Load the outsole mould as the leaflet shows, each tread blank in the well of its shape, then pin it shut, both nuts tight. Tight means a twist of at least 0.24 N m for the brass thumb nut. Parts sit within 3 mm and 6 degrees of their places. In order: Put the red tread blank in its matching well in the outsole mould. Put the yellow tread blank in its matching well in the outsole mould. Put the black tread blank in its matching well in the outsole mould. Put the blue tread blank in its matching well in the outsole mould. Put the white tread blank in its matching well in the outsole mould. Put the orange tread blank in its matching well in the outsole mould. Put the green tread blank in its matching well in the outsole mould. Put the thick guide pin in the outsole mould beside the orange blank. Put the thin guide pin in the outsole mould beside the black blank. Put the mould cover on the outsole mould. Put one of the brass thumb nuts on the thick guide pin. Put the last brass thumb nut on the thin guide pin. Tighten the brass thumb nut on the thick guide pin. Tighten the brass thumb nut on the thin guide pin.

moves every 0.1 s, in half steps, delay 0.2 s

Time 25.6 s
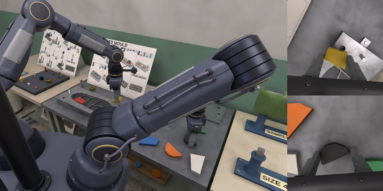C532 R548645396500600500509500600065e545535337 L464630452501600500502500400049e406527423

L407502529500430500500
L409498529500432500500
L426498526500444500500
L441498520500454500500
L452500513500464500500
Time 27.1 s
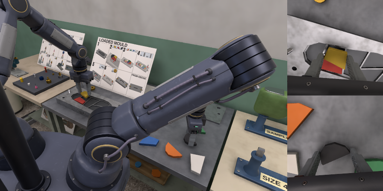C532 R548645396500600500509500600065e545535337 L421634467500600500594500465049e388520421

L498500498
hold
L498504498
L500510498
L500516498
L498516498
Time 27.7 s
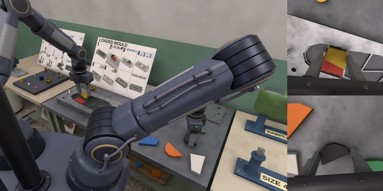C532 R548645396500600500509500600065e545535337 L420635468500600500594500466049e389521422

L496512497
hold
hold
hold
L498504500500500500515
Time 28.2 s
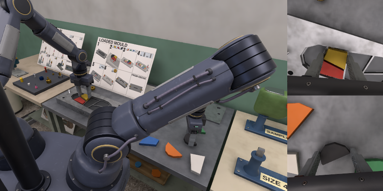C532 R548645396500600500509500600065e545535337 L420638467500600501594500466049e389522423

L498504500500500500508
hold
hold
R498498498
hold
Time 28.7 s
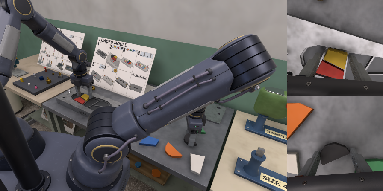C532 R548645396500600500509500600065e545535337 L420639467500600500594500465063e390523423

hold
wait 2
L500486500500502500500
L502474502500504500460
L510478512500512500460
L519490521500518500460
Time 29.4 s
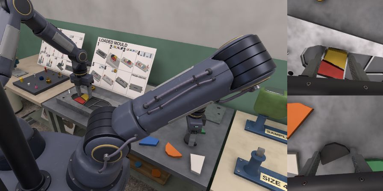C532 R548645396500600500509500600065e545535337 L421637468500600500594500465057e389522423

L523500525500522502460
L521500525500520502466
L512500516500512500500
hold
hold
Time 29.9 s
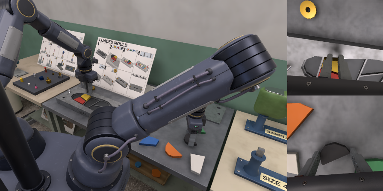C532 R548645396500600500509500600065e545535337 L426635473499600500587501451005e391524425

hold
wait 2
L498508498
L498516498
L498516498
L498508498
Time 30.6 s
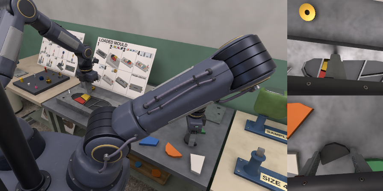C532 R548645396500600500509500600065e545535337 L426636473500600500587500450000e391525426

L495504495
L493500491
L492500489
L493500491
hold
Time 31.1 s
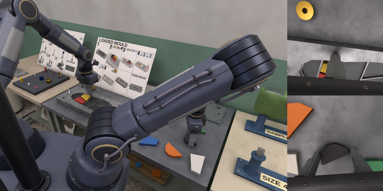C532 R548645396500600500509500600065e545535337 L426638473500600500587500451000e392526426

hold
L500500502
L501498504
L503488508
L501478504
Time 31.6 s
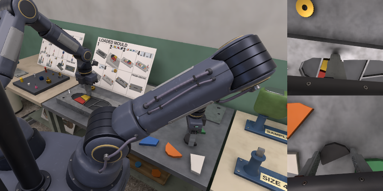C532 R548645396500600500509500600065e545535337 L425638472500600500587500451000e391525426

L500480502
hold
hold
hold
R489476505 L493488493500506500500
R476452511500502500500 L490476486500512500500
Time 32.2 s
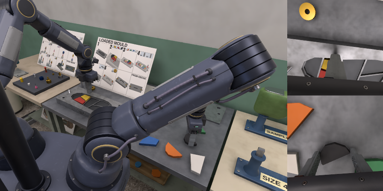C532 R548645396500600500509500600065e545535337 L426635473500600500587500451000e391525425

R448434523500506498500 L485470480500518500500
R424434534500510500500e469464516 L483472475500520500500
R404446547500516500500e479476531 L484474473500520500500
R393460553500520500500 L484474471500518500500
R386470561500522500500 L484474471500518500500
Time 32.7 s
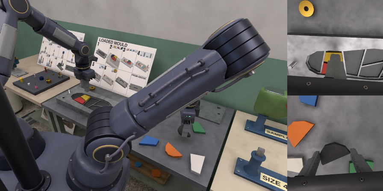C532 R539634401500600500513500599065e539528338 L423630470499600500581501441000e387521422

R384476560500524502500 L484474473500520500500
R380480562500526502500 L484470473500522500500
R380484562502526500500e487514589 L482468469498524500500
R382486564500526500500 L474458456498530500500
R386488564500526500500 L467448445500540500500
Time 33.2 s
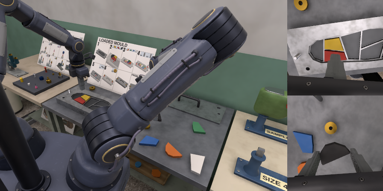C532 R511627416500600500532500595065e536526354 L420624463500600501569501428000e381515416

R384490564502528502500 L461434434500550500500
R384492562502528500500 L458428427500558500500
R387494559502528500500e445524591 L458426425500560500500
R384494560500528500500e437526590 L457426421500560500500
R380494562500528502500e427526587 L455424419498560500500
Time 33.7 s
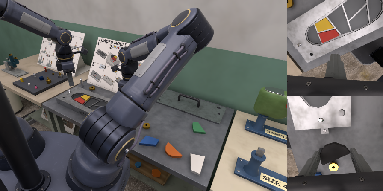C532 R481624433500600500554500584065e527530379 L411610449500600501538500407000e368507401

R381494558502528500500e418522579 L455424419498560502500
R383498556502528500500 L458426425498558502500
R383498558502528500500 L461428432500552500500
R387498557502528500500 L469446449498540500500
R387498555502528500500 L479462463498528500500
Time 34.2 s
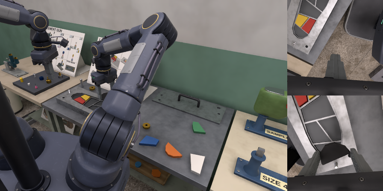C532 R451623448500600500573500568065e507536401 L400591430500600501485501401000e352503375

R394504551502526502500e403542543 L491482480498514502500
R400514550500524502500e404552539 L497492492
R412530548502518500500e406558533
R421544545502514500500 L502498498500500500500
R443550534502508500500
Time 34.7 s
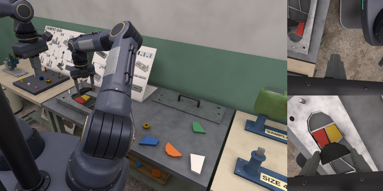C532 R423624462500600499587501549065e481546413 L395583422500600500464500407000e346505363

R466544523
R490524513
hold
hold
hold
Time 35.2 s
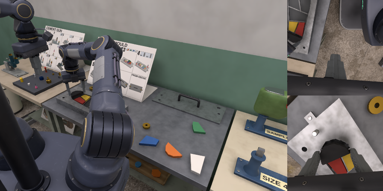C532 R410635470500600500590500543065e465558418 L395582422500600500464500407000e346505364

hold
hold
R503498496 L503498496
R505498497 L505498497
hold
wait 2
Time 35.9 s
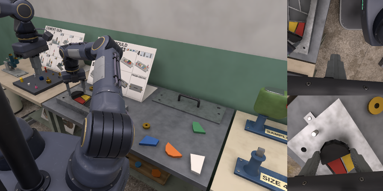C532 R410635470500600500590500543065e465558418 L396582422500600500464500407000e346505364

R500504498
R500510500
R502514500
R502514500502502502500
hold
